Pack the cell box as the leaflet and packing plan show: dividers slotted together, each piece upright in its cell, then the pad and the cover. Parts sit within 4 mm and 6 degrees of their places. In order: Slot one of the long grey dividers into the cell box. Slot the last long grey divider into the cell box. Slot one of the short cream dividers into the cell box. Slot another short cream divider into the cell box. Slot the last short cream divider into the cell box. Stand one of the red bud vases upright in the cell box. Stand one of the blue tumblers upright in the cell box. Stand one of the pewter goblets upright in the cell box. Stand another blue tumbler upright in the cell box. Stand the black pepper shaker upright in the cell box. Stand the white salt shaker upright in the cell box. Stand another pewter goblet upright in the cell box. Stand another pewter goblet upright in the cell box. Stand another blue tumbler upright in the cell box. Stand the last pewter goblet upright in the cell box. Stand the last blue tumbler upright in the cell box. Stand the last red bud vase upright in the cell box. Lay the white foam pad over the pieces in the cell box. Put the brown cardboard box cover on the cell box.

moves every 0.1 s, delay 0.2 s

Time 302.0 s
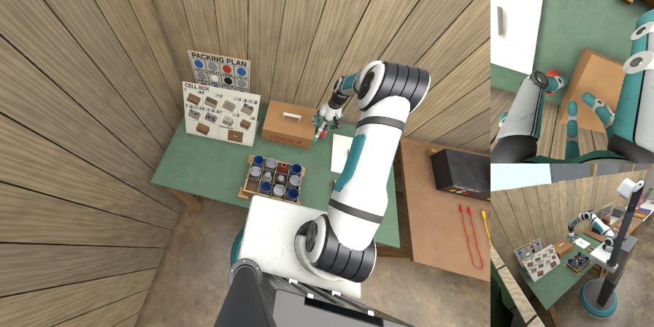C564 R606700404499600500433500574038t500473647i613463629m515521646r485522646l387463629e580574328

R515520509
R506520503
R502514500
R500506499
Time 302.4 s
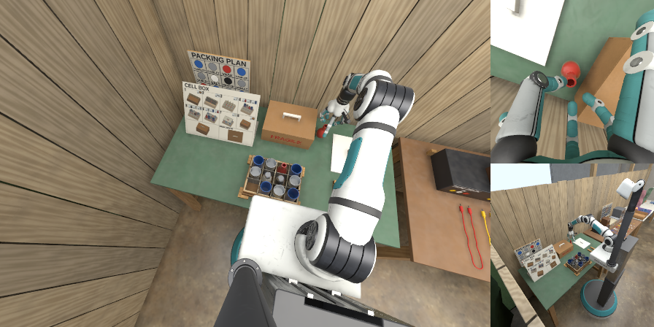C564 R618705412499600500429500570038t500473647i613463629m515521646r485522646l387463629e585588331

hold
hold
hold
hold
hold
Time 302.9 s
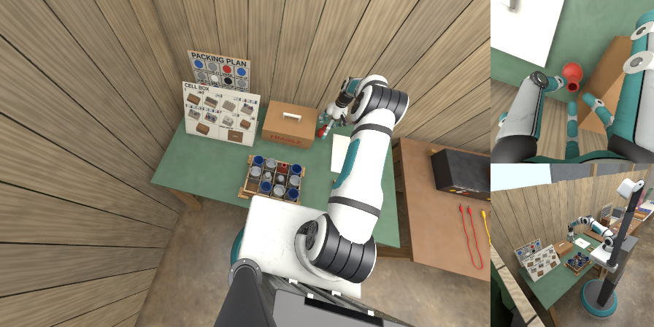C564 R618709413500600500429499571038t500473647i613463629m515521646r485522646l387463629e586591332

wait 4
R500504499
R500509499
R500514500
R500516501
R499515500
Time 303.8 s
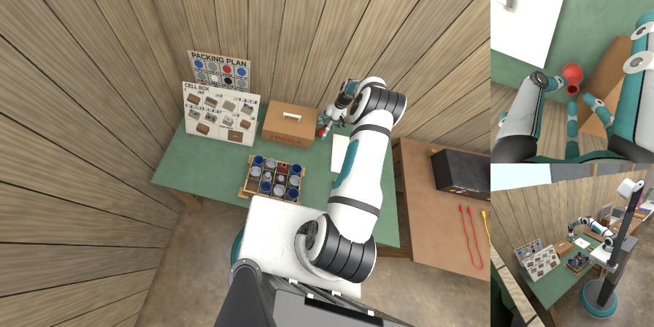C564 R618712413500600500429499571038t500473647i613463629m515521646r485522646l387463629e586593333

R500509499
hold
R500500499
hold
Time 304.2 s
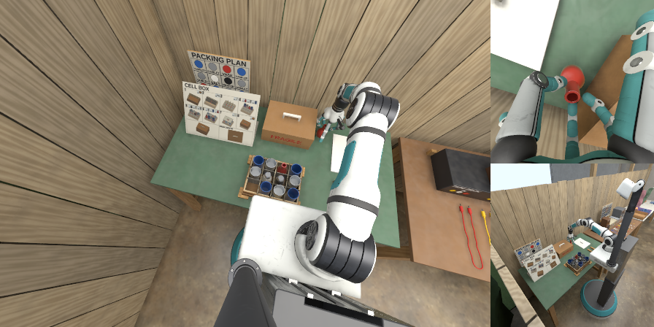C564 R618718413500600500429500571038t500473647i613463629m515521646r485522646l387463629e586598334

R500499499t500502500m499499500r500499500
Rt500505500m497496500r502497500
Rt500505500
Rt500505500m497496500r502497500
Rt500505500m497496500r502496500
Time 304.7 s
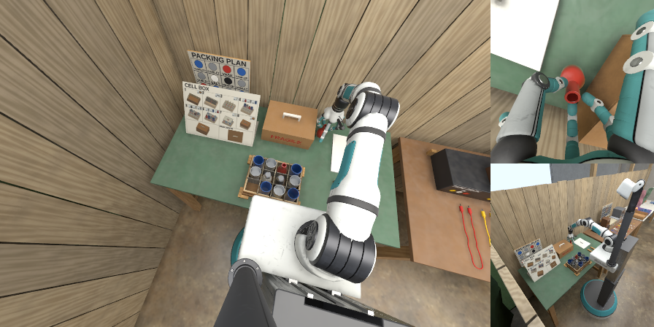C564 R618718413500600500429499571033t500476647i613463629m514520647r485521646l387463629e586598334

Rt500505500m497496500r502496500
Rt500505500m497496500r503496500
Rt500500499m500500499r503496500
Rt500500499m500500499
